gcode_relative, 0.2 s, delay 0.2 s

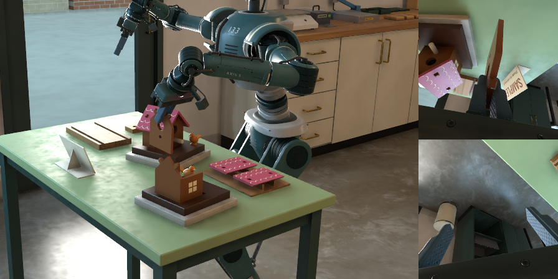R 428 -332 241, 40 -13 -91, 30 95 0, 110. L 456 403 185, 24 -50 -83, 90 43 0, 8. Base. Camera 880 2028 678, -31 -90 -31, -95 32 3

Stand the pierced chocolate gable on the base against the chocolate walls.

T2 G91 G1 X-16.2 Y44.1 Z0.7 A-0.5 B-0.2 C0.2 S0.3
